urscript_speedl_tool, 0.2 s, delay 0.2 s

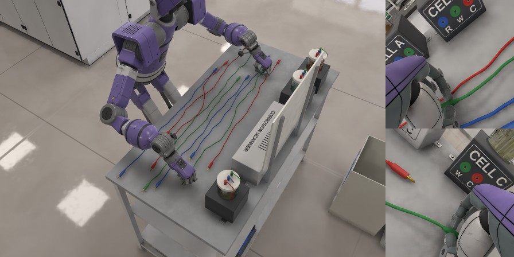R -72 1321 789, -4 100 -7, 85 0 -52, 0, tips 18 36 105, 19 57 107, 6 43 72, -10 41 64. L 333 1321 1443, 4 100 6, -84 0 54, 0, tips 18 -35 105, 21 -56 107, 6 -44 72, -10 -40 65. Base. Camera 1331, -3 78 63, 100 3 0

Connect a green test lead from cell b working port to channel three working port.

speedl(in_tool([0.074, 0.026, -0.191, -0.21, 0.04, -0.81]), a=5) # right
rq_move(254) # right
set_thumb([0.000, 0.006, -0.002]) # right
set_index([-0.001, -0.010, 0.001]) # right
set_middle([0.000, 0.000, -0.005]) # right
set_ring([0.000, 0.000, -0.007]) # right
speedl(in_tool([0.014, -0.039, -0.168, 0.22, 0.03, 0.92]), a=5) # left
rq_move(255) # left
set_thumb([0.000, 0.000, 0.000]) # left
set_index([0.000, 0.000, 0.000]) # left
set_middle([0.000, 0.000, -0.005]) # left
set_ring([0.000, 0.001, -0.010]) # left
set_base([0.000, 0.000, 0.00])
